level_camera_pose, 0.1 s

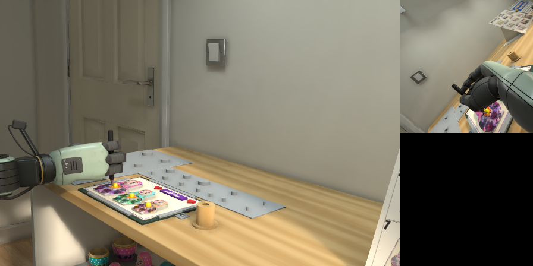R -208 232 1028, 28 8 96, 95 -13 -27, 5, tips 20 43 148, 29 68 149, 4 66 149, -16 63 145. Camera 1140, 0 18 98, 100 -3 0
R448558507528508596595487473005t500500500i500500500m500500500r500500500

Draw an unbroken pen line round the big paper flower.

R448558507528508596595487473000t501527490i498484494m501491495r500498499
